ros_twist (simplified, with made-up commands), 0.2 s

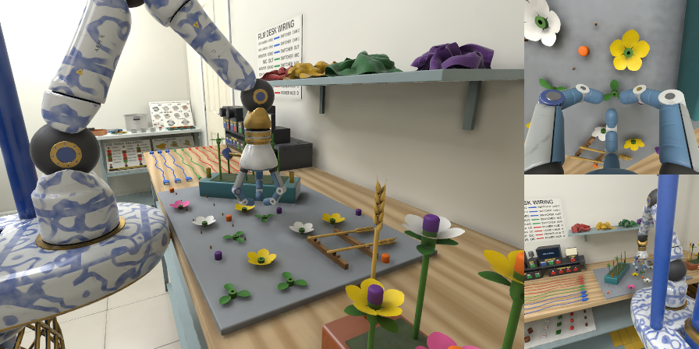R 438 -40 54, -1 0 -100, 99 11 -1, 25, tips 0 -22 133, 18 10 132, -17 10 132. Base. Camera 177 -672 323, 38 88 -28, 92 -40 -3

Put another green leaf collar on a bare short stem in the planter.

twist: {linear: {x: -0.001, y: -0.002, z: -0.057}, angular: {x: 0.00, y: 0.00, z: 0.00}}
gripper: {position: 0.023}
thumb: {thumb_x: 0.000, thumb_y: -0.008, thumb_z: 0.004}
index: {index_x: 0.014, index_y: 0.010, index_z: 0.006}
middle: {middle_x: -0.017, middle_y: 0.009, middle_z: 0.010}
cmd_vel: {linear: {x: 0.000, y: 0.000}, angular: {z: 0.00}}
